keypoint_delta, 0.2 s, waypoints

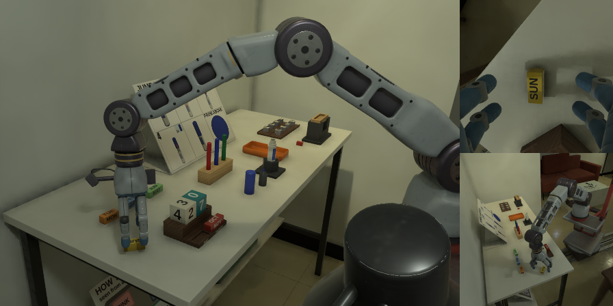R -188 493 746, 5 98 -17, -28 18 94, 86, tips 18 -51 147, 18 51 147, -18 51 147, -18 -51 147. Base. Camera 536, 2 37 93, 100 -5 0

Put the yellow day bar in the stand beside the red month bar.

R500502500498500505501499496t500499500m500500500r500500500 B500500500
